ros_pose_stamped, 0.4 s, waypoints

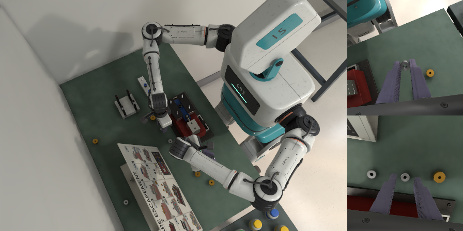R 430 -141 858, 0 0 -100, -1 -100 0, 36. L 341 132 980, -51 15 -85, 28 96 0, 18. Base. Camera 633 356 2118, -20 -37 -91, -87 50 -1
right_pose: {position: {x: 0.4301, y: -0.1409, z: 0.8584}, orientation: {x: 1.000, y: -0.007, z: 0.000, w: 0.002}}
right_gripper: {position: 0.0357}
left_pose: {position: {x: 0.3406, y: 0.1324, z: 0.9804}, orientation: {x: -0.136, y: -0.952, z: -0.039, w: 0.272}}
left_gripper: {position: 0.0185}
base: {forward: 0.0000, left: 0.0000, turn_left: 0.000}

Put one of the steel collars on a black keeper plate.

right_pose: {position: {x: 0.4288, y: -0.1407, z: 0.8325}, orientation: {x: 1.000, y: -0.007, z: 0.000, w: 0.002}}
left_gripper: {position: 0.0000}
base: {forward: 0.0002, left: 0.0000, turn_left: 0.000}
